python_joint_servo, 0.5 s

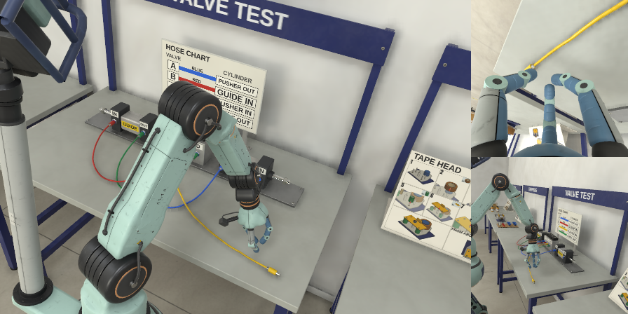R joints 16 22 121 -33 27 1, 393 -188 81, 5 -30 -95, 98 21 -2, 20, tips 0 -30 147, 10 6 147, -10 6 147. Torso joints 291. Base. Camera -432 -418 1032, 74 31 -60, 46 -88 11
arm.servo_j([0.276, 0.379, 2.120, -0.582, 0.466, 0.024])
arm.gripper.move(0.020)
arm.move_thumb(0.000, -0.030, 0.147)
arm.move_index(0.010, 0.006, 0.147)
arm.move_middle(-0.010, 0.006, 0.147)
torso.move(0.291)
base.move(0.000, 0.000, 0.000)

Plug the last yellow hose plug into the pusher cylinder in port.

arm.servo_j([0.394, 0.510, 2.057, -0.613, 0.413, 0.082])
arm.move_index(0.010, 0.007, 0.146)
